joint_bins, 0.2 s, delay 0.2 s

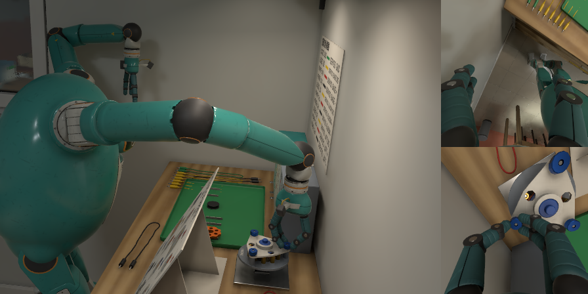R joints 104 81 -112 78 -67 68 62, 507 -464 100, 0 0 -100, -63 78 0, 11, tips 0 -14 145, 12 14 146, -12 13 146. L joints 89 123 -51 132 -55 97 -53, 253 375 299, 0 0 -100, 0 -100 0, 126, tips 0 75 145, 12 -74 147, -12 -74 147. Torso joints 468. Base. Camera -59 -1386 691, 35 88 -31, 94 -34 7

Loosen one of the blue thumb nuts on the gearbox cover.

122 130 139 130 123 132 44 0 128 128 128 128 128 128 128 128 128 128 128 128 128 128 128 128 255 128 128 128 128 128 128 128 128 128 128 128 128 128
